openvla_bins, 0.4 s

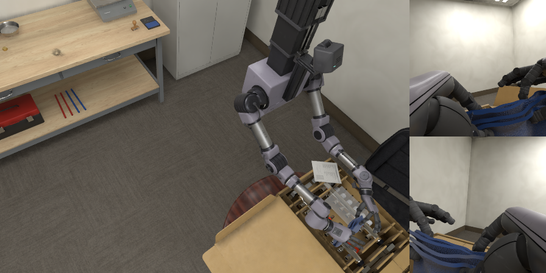R 722 481 1562, 62 33 71, 63 33 -70, 44, tips 23 30 126, 21 52 122, 5 127 121, -19 131 110, -43 116 93. L 799 435 1601, -43 87 22, -45 -42 79, 43, tips 21 -34 125, 21 -58 127, 5 -127 121, -19 -131 110, -43 -116 93. Base. Camera 1735, 8 -57 -82

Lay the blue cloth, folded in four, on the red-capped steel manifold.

118 127 149 128 128 130 76 128 128 128 128 128 128 128 128 128 128 128 128 128 128 128 117 126 148 129 130 127 76 128 128 128 128 128 128 128 128 128 128 128 128 128 128 128 128 128 128
